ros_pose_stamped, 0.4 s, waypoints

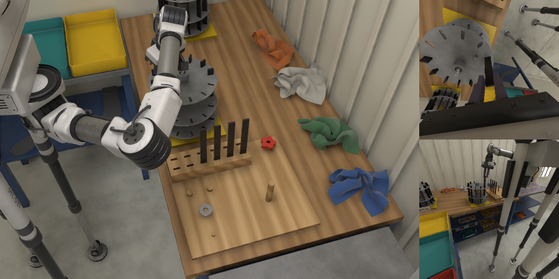R 533 192 1124, -22 24 -95, -73 -68 0, 19. Base. Camera 615 -806 1987, 4 64 -77, 100 -7 0
pose: {position: {x: 0.5332, y: 0.1921, z: 1.1240}, orientation: {x: -0.904, y: 0.395, z: 0.151, w: 0.068}}
gripper: {position: 0.0195}
base: {forward: 0.0000, left: 0.0000, turn_left: 0.000}

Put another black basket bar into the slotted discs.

pose: {position: {x: 0.5332, y: 0.1923, z: 1.1135}, orientation: {x: -0.904, y: 0.395, z: 0.149, w: 0.067}}
gripper: {position: 0.0099}
